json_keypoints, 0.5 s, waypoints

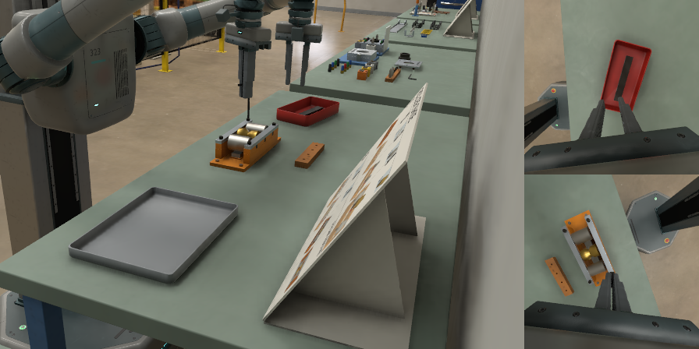R 470 98 131, 0 0 -100, -86 50 0, 4. L 516 359 116, 0 0 -100, 98 18 0, 32. Base. Camera 986 -1113 467, -33 86 -39, 93 37 5
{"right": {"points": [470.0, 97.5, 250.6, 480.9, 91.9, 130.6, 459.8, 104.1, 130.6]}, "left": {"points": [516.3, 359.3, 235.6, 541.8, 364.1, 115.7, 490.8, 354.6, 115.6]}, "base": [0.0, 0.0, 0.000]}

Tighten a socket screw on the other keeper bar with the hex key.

{"right": {"points": [470.7, 98.5, 245.2, 479.0, 93.5, 125.2, 461.8, 103.8, 125.2]}, "left": {"points": [516.1, 359.2, 235.7, 541.7, 364.0, 115.7, 490.7, 354.6, 115.7]}, "base": [0.0, -0.2, 0.000]}
